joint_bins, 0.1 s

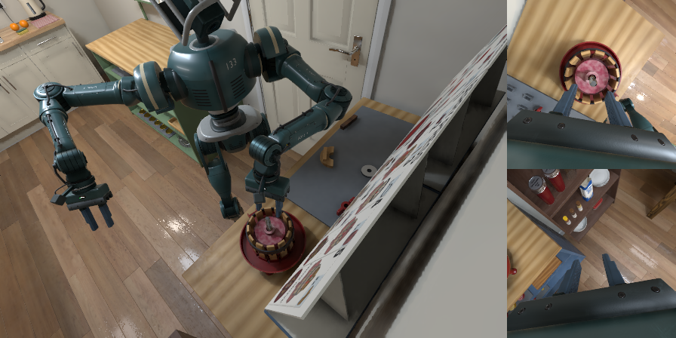R joints 41 105 -48 120 81 -53 33, 407 -469 1059, 49 -6 -87, -13 -99 0, 40. L joints 81 18 -75 83 75 -91 21, 532 28 1045, 16 -13 -98, -65 -76 0, 52. Torso joints 460. Base. Camera 924 -14 1701, -64 5 -76, 26 95 -16

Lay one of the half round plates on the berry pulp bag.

128 128 128 128 128 128 128 93 127 134 128 136 131 126 117 107 128 128 128 128
